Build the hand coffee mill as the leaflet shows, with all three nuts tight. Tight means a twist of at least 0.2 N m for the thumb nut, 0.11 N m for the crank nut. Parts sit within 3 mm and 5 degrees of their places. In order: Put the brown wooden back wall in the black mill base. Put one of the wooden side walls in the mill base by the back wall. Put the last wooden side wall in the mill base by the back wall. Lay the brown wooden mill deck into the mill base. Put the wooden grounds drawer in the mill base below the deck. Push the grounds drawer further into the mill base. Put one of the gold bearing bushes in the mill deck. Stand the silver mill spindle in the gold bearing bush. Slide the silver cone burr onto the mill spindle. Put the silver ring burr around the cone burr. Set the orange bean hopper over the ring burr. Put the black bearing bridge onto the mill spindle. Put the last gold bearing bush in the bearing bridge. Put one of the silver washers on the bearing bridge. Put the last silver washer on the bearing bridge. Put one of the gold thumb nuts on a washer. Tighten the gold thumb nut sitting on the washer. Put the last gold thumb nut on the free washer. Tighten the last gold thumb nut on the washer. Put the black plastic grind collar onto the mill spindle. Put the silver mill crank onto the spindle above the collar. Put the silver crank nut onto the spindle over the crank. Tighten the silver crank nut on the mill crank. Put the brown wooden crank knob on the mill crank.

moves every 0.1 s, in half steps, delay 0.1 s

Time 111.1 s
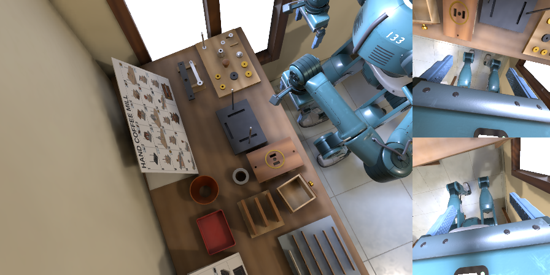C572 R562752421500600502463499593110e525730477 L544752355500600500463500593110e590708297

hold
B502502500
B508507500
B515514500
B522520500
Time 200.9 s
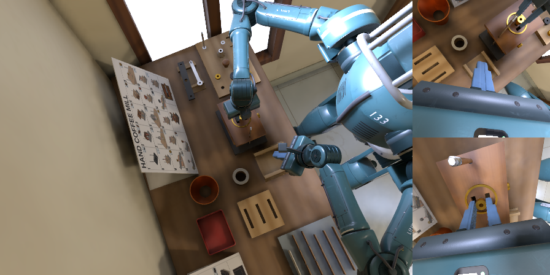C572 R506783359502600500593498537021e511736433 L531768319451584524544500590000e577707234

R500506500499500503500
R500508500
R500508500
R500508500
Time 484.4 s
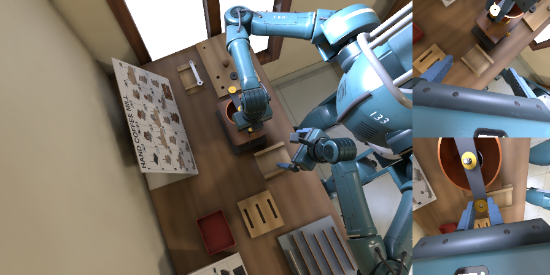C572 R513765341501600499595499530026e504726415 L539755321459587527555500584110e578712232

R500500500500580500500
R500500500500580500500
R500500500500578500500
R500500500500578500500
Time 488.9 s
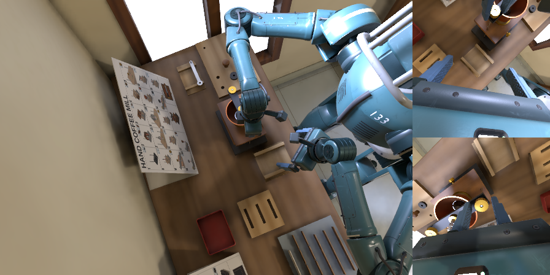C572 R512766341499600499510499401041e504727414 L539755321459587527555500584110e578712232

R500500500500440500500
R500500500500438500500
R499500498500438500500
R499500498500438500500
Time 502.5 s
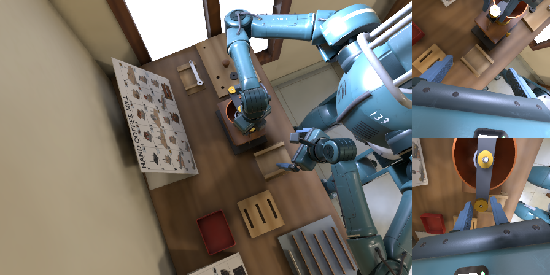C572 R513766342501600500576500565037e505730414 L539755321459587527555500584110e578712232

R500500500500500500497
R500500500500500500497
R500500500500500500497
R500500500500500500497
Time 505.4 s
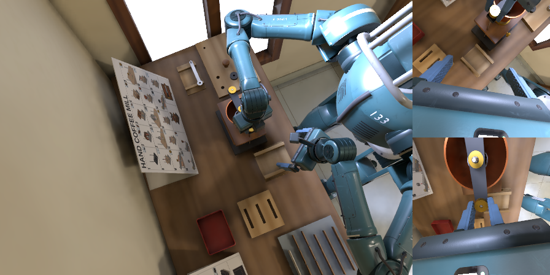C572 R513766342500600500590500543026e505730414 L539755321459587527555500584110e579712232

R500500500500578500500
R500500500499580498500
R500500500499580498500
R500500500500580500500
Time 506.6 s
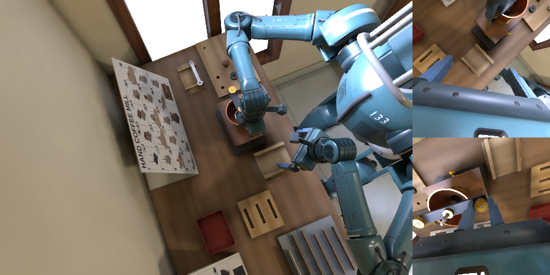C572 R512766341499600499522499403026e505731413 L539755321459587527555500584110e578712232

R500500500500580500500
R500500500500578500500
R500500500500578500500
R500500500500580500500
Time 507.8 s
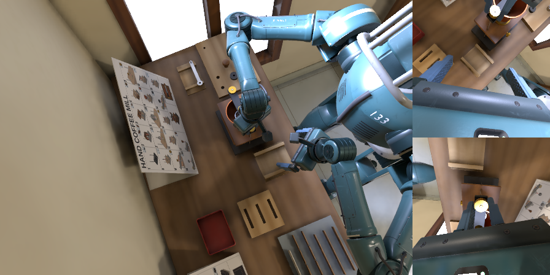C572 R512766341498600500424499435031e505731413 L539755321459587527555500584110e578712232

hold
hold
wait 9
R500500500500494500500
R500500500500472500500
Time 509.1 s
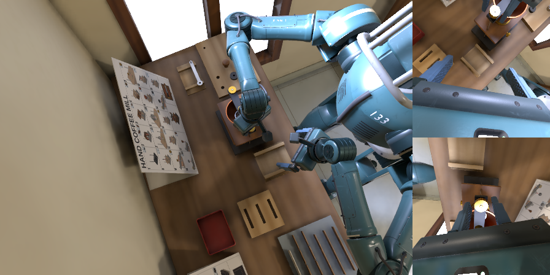C572 R512766341498600500424499435041e505731413 L539755321459587527555500584110e578712232

R500500500500450500500
R500500500500440500500
R500500500500438500500
R500500500500440500500
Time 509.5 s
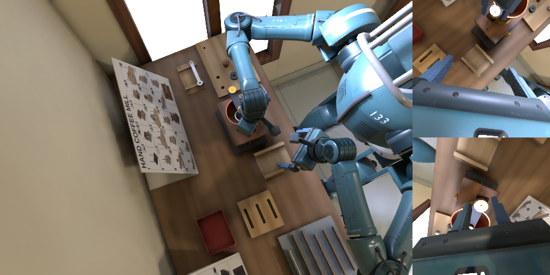C572 R512766341499600499453499412041e505731413 L539755321459587527555500584110e578712232

R500500500500440500500
R498500501500438500500
R498500501500438500500
R500500500500438500500
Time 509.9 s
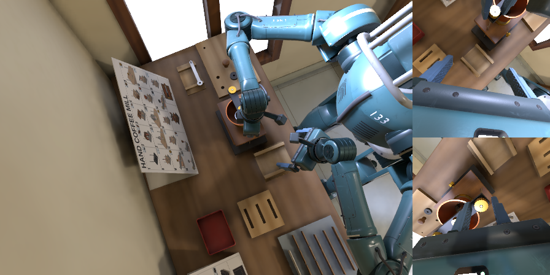C572 R512766341499600499498499400041e505731413 L539755321459587527555500584110e578712232

R500500500500440500500
R500500500500440500500
R500500500500438500500
R502500499500438500500
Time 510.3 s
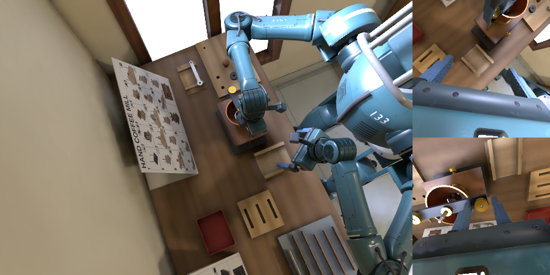C572 R512766341500600499543499410041e505731413 L539755321459587527555500584110e578712232

R502500499500438500500
R500500500500440500500
R500500500500440500500
R500500500500440500500
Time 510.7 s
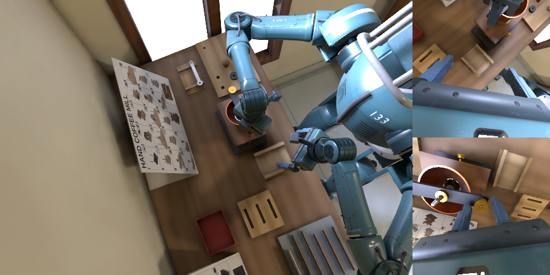C572 R513766341501600499579499438041e505731413 L539755321459587527555500584110e578712232

R500500500498438501500
R500500500498438501500
R500500500500440500500
R500500500500440500500
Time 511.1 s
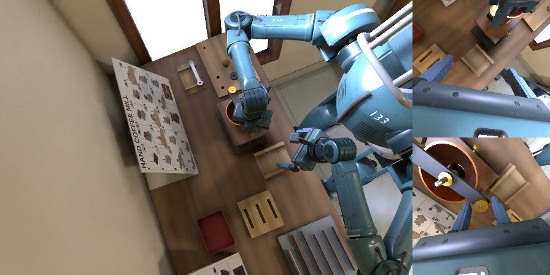C572 R513766341501600499598499480041e505731414 L539755321459587527555500584110e578712232

R500500500500438500500
R500500500500438500500
R500500500500438500500
R500500500501440502500
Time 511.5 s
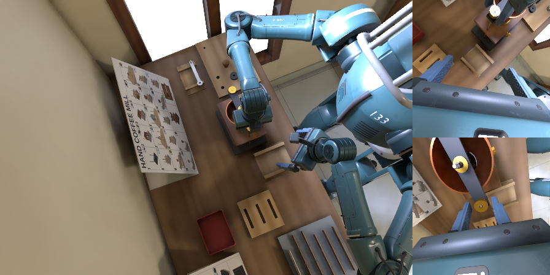C572 R513766341501600499596499526041e505731414 L539755321459587527555500584110e578712232

R500500500501440502500
R500500500500444500500
R499500498500466500500
hold
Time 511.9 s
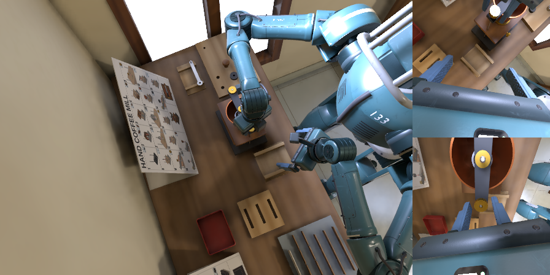C572 R513766342501600500577500564041e505731414 L539755321459587527555500584110e579712232

R500500500
hold
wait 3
R500500500500500500497
hold
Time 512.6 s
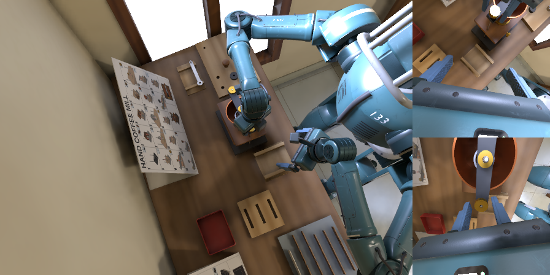C572 R513766342500600500576500565041e505731414 L539755321459587527555500584110e578712232

R500500500500500500497
hold
R500500500500500500497
hold
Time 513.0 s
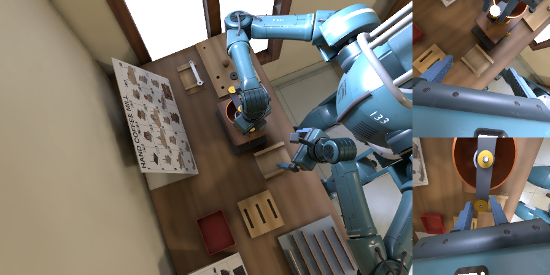C572 R513766342500600500576500565033e505731414 L539755321459587527555500584110e578712232

R500500500500500500497
hold
R500500500500500500497
hold
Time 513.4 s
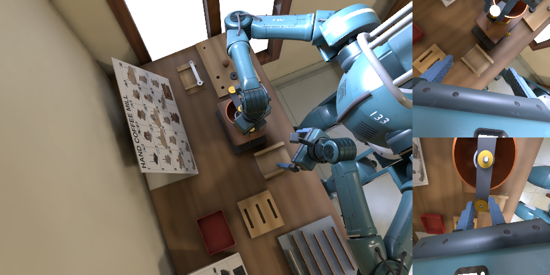C572 R513766342500600500576500565027e505731414 L539755321459587527555500584110e578712232

R500500500500500500497
hold
R500500500500500500497
hold
R500500500500500500497
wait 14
R500500500500508500500
R500500500499536498500
R500500500499564498500
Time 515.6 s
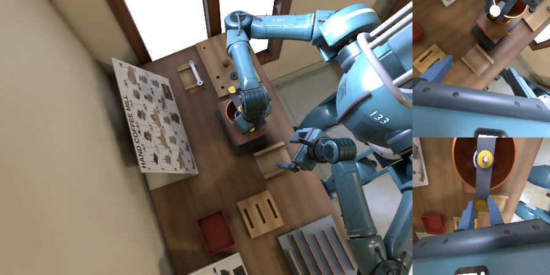C572 R513766342500600500578500563026e505731414 L539755321459587527555500584110e578712232

R500500500500578500500
R500500500500580500500
R500500500500578500500
R500500500500578500500
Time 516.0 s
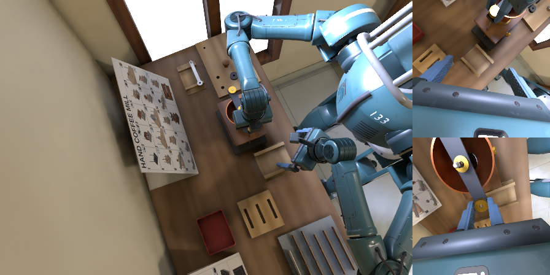C572 R513766341501600499599499514026e505731414 L539755321459587527555500584110e578712232

R500500500500580500500
R500500500500580500500
R500500500500580500500
R500500500500578500500
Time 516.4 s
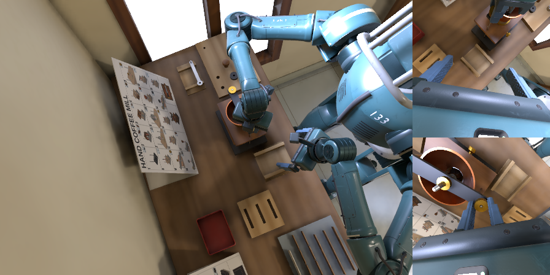C572 R513766341500600499590499456026e505731413 L539755321459587527555500584110e578712232

R500500500500578500500
R500500500500578500500
R500500500500580500500
R500500500500580500500
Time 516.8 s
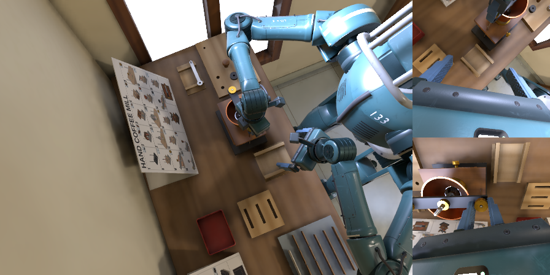C572 R512766341499600499550499413026e505732413 L539755321459587527555500584110e578712232

R500500500500578500500
R500500500498578501500
R500500500498580501500
R500500500499580498500
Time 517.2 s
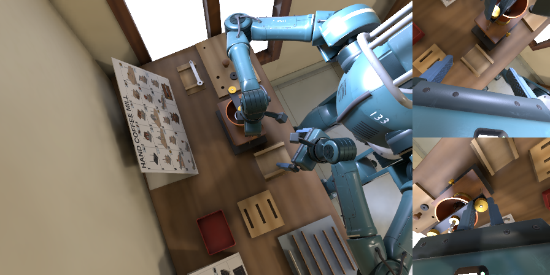C572 R512766341499600499493499400026e505732413 L539755321459587527555500584110e578712232

R500500500499580498500
R500500500500580500500
R498500501500572500500
R498500501500542500500
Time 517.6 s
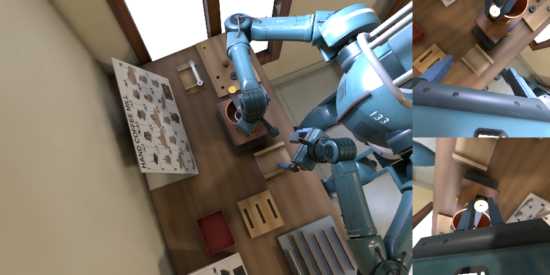C572 R512766341499600500437499422026e505733413 L539755321459587527555500584110e579712232

R498500501500514500500
hold
hold
R500500500500500500515
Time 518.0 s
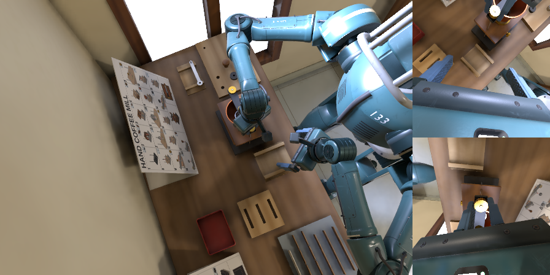C572 R512766341499600500424499436026e505733413 L539755321459587527555500584110e579712232

hold
R500500500
hold
hold
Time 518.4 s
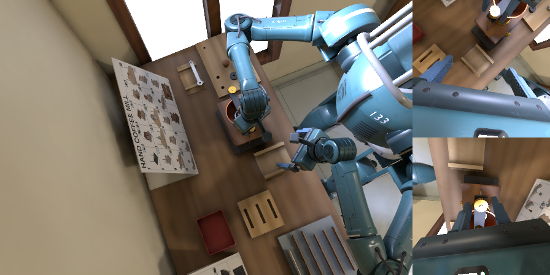C572 R512766341499600500423499436041e505733413 L539755321459587527555500584110e578712232

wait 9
R500500500500500500497
hold
R500500500500500500497
hold
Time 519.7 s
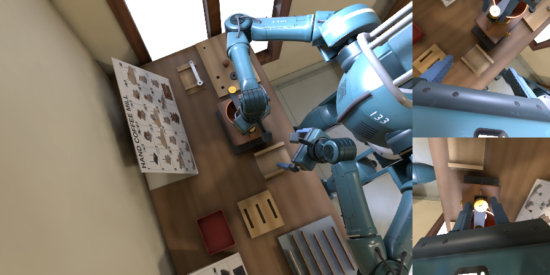C572 R512766341499600500424499436038e505733413 L539755321459587527555500584110e578712232

R500500500500500500497
hold
R500500500500500500497
hold
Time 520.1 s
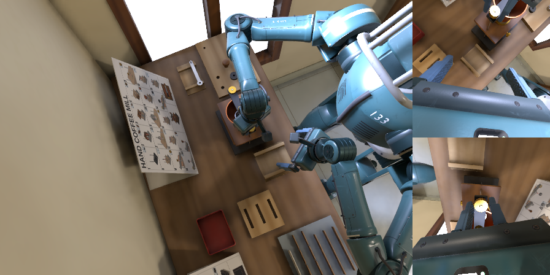C572 R512766341499600500424499436032e505733413 L539755321459587527555500584110e578712232

R500500500500500500497
hold
R500500500500500500497
hold
R500500500500500500497
hold
hold
R500500500500500500497
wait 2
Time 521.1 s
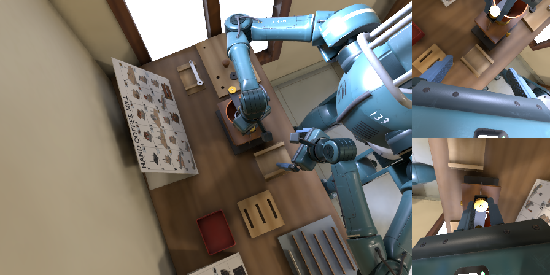C572 R512766341499600500424499436026e505733413 L539755321459587527555500584110e578712232

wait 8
R500500500500500500515
hold
hold
hold
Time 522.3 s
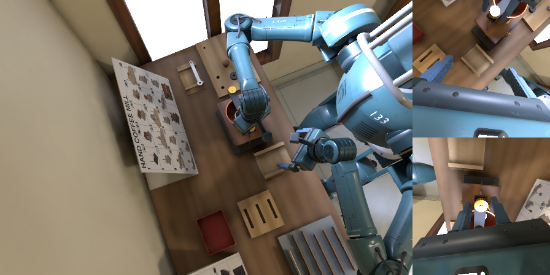C572 R512766341499600500424499436041e505733413 L539755321459587527555500584110e578712232

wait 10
R500500500500494500500
R500500500500472500500
R500500500500450500500
R500500500500440500500
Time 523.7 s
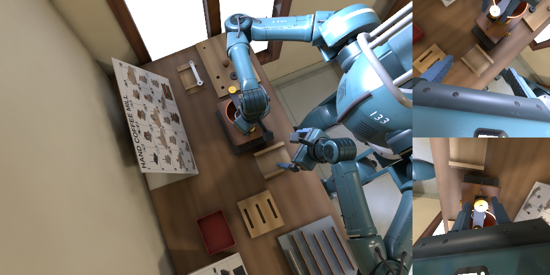C572 R512766341499600500430499429041e505733413 L539755321459587527555500584110e578712232

R500500500500438500500
R500500500500438500500
R500500500500440500500
R500500500500440500500
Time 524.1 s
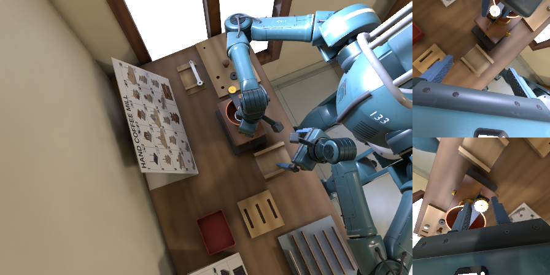C572 R512766341499600499469499405041e505733413 L539755321459587527555500584110e578712232

R500500500500438500500
R500500500500438500500
R500500500500440500500
R500500500500440500500
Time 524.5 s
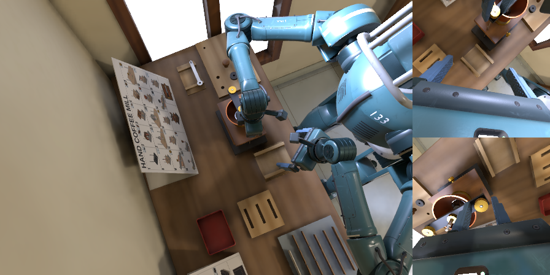C572 R512766341500600499515499401041e505732413 L539755321459587527555500584110e578712232

R500500500500440500500
R500500500500438500500
R500500500500438500500
R498500501500440500500
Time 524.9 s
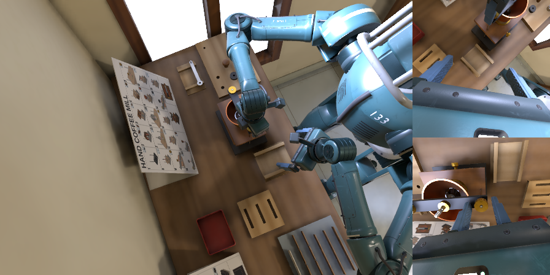C572 R512766341500600499558499418041e505732413 L539755321459587527555500584110e578712232

R498500501500440500500
R500500500500438500500
R500500500500438500500
R500500500500438500500
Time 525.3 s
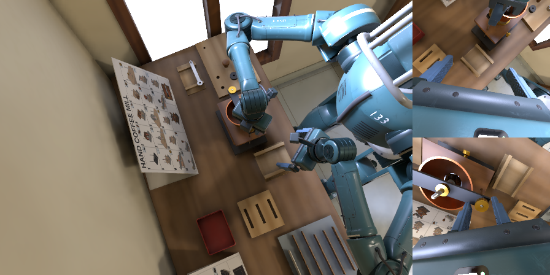C572 R512766341501600499588499453041e505732413 L539755321459587527555500584110e578712232

R500500500500440500500
R500500500500440500500
R500500500500438500500
R500500500500438500500
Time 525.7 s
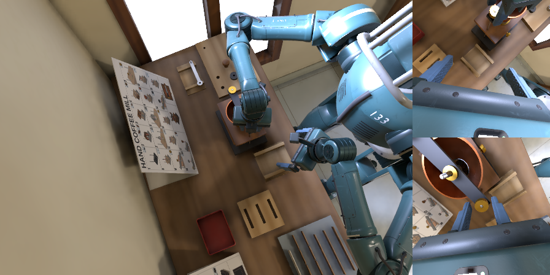C572 R513766341501600500600499497041e505732413 L539755321459587527555500584110e578712232

R500500500500440500500
R500500500500438500500
R500500500502438499500
R500500500502444499500
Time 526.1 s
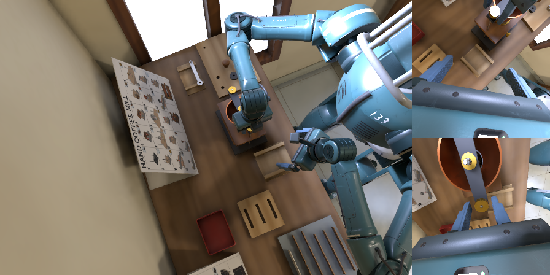C572 R513766342501600500591499542041e505732414 L539755321459587527555500584110e578712232

R502500499500468500500
hold
hold
hold
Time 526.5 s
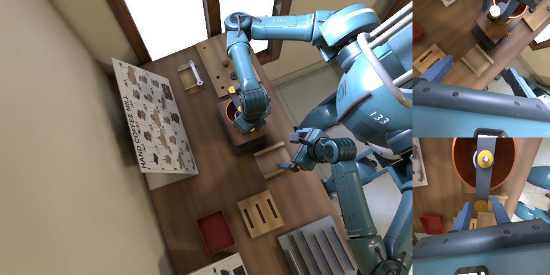C572 R513766342501600501577499564041e505731413 L539755321459587527555500584110e578712232

R500500500500500500500
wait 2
R500500500500500500497
hold
R500500500500500500497
R500500500500500500497
R500500500500500500497
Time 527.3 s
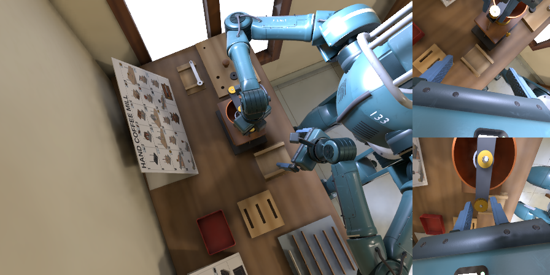C572 R513766342501600501576499565037e505731413 L539755321459587527555500584110e578712232

R500500500500500500497
R500500500500500500497
R500500500500500500497
R500500500500500500497
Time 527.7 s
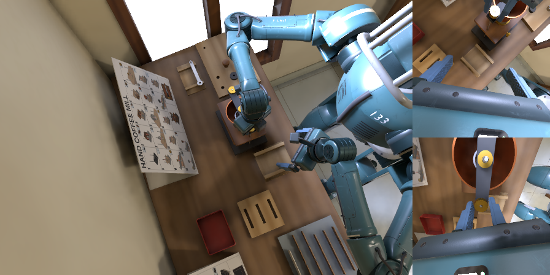C572 R513766342501600501576499565031e505731413 L539755321459587527555500584110e578712232

R500500500500500500497
R500500500500500500497
hold
R500500500500500500497
hold
R500500500500500500497
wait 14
R500500500500504500500
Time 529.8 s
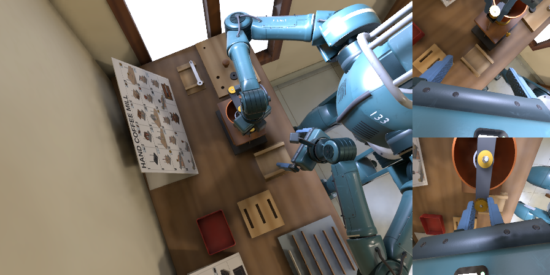C572 R513766342501600501576499564026e505731413 L539755321459587527555500584110e578712232

R500500500500514500500
R500500500500524500500
R500500500500530500500
R500500500500532500500
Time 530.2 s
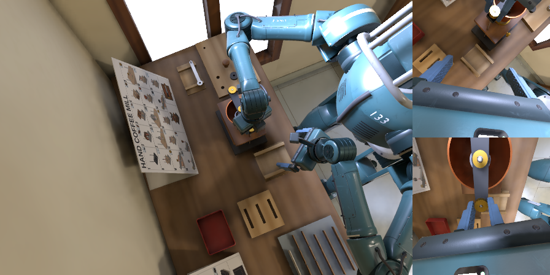C572 R513766342501600501584499554026e505731413 L539755321459587527555500584110e578712232

R500500500500532500500
R500500500500530500500
R500500500500530500500
R500500500500530500500
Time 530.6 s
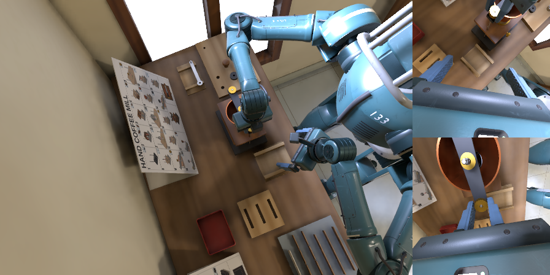C572 R513766341501600500594499533026e505732413 L539755321459587527555500584110e578712232

R498500501500530500500
R498500501500530500500
R498500501500532500500
R500500500500530500500
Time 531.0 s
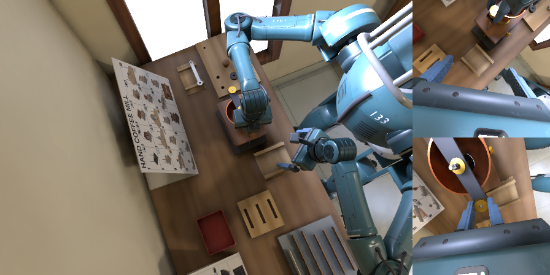C572 R513766341501600500599499510026e505732413 L539755321459587527555500584110e579712232

R500500500500530500500
R500500500500530500500
R500500500500530500500
R500500500500530500500
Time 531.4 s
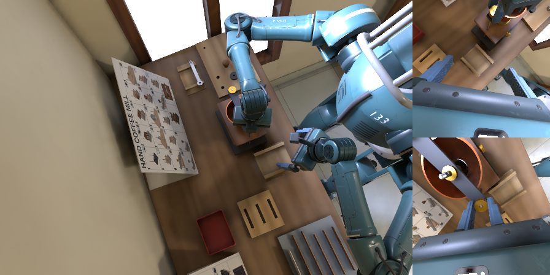C572 R513766341501600500599499487026e505732413 L539755321459587527555500584110e578712232

R500500500500530500500
R500500500500528500500
R500500500500518500500
hold
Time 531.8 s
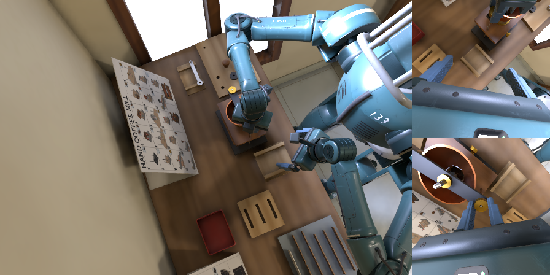C572 R513766341501600499594499467026e505732413 L539755321459587527555500584110e578712232

hold
R500500500500506500500
R500500500500532500500
R500500500500560500500
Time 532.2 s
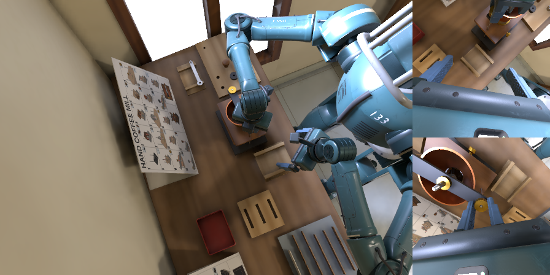C572 R513766341501600499592499461026e505732413 L539755321459587527555500584110e578712232

R500500500500572500500
R500500500500574500500
R500500500500574500500
R500500500500574500500
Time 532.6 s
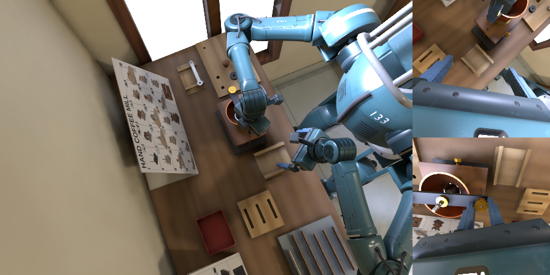C572 R512766341501600499559499419026e505732413 L539755321459587527555500584110e578712232

R500500500500574500500
R500500500500574500500
R500500500500572500500
R500500500500572500500
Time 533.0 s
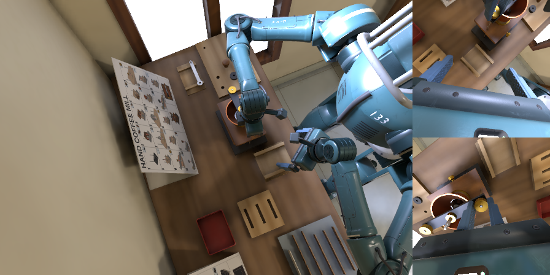C572 R512766341500600499507499400026e505733413 L539755321459587527555500584110e578712232

R500500500500574500500
R500500500500574500500
R500500500500574500500
R500500500501574502500
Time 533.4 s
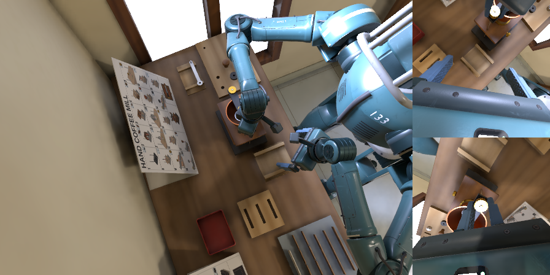C572 R512766341499600499454499411026e505733413 L539755321459587527555500584110e578712232

R500500500501568502500
R500500500500540500500
hold
hold
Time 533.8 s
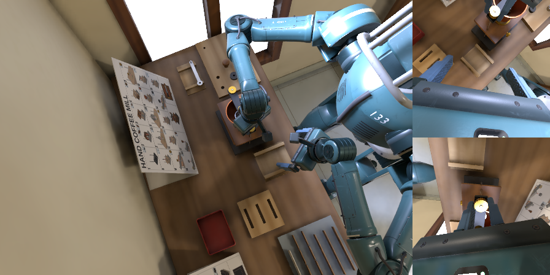C572 R512766341499600500424499435026e505734413 L539755321459587527555500584110e578712232

R500500500500500500515
hold
hold
hold
